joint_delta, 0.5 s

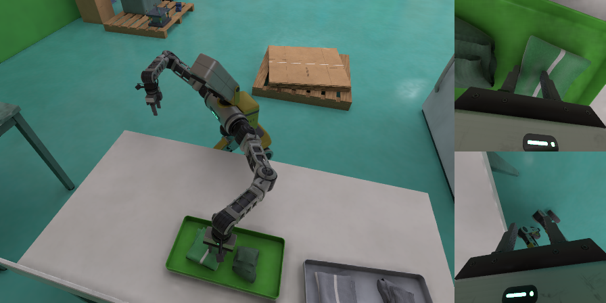R joints 132 52 -106 110 -60 99 91, 369 -219 907, -1 0 -100, -57 -82 0, 55. L joints 118 76 -106 55 -88 96 -154, 414 630 833, 15 0 -99, 73 -68 11, 43. Torso joints 181. Base. Camera 558 991 1822, -31 -60 -74, -88 47 0

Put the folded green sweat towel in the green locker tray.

R500501500501500500500500 L520496510500487525504513
